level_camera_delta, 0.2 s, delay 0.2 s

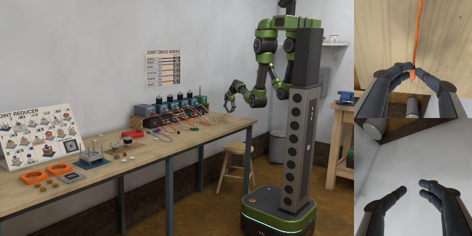R 768 273 2899, -22 59 77, -87 23 -43, 25, tips 0 -21 145, 12 20 146, -12 20 146. L 432 553 2535, 3 100 5, -76 -1 65, 6, tips 0 12 144, 12 -9 146, -12 -13 147. Base. Camera 1443, 0 24 97, 100 0 0

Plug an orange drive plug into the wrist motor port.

R500500500500500500499t500500500i500500500m500500500 L473418496506465498494t500488495i500512495m500512495 B500500500
